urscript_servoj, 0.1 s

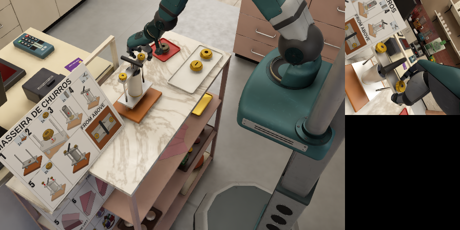R joints 0 40 117 -14 -20, 589 7 211, 2 -21 -98, 96 28 -4, 27, tips 15 18 125, 15 75 125, 7 44 74. Torso joints 938. Base. Camera -27 812 1135, 32 -53 -78, -86 -51 0
servoj([-0.0077, 0.7055, 2.0425, -0.2451, -0.3517])
rq_move(184)
set_thumb([0.015, 0.018, 0.125])
set_index([0.015, 0.075, 0.125])
set_middle([0.007, 0.044, 0.074])
set_torso([0.938])
set_base([0.000, 0.000, 0.0000])

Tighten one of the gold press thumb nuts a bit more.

servoj([-0.0073, 0.7050, 2.0426, -0.2453, -0.3508])
rq_move(187)
set_thumb([0.015, 0.020, 0.125])
set_index([0.015, 0.073, 0.125])
set_base([0.000, 0.000, 0.0001])
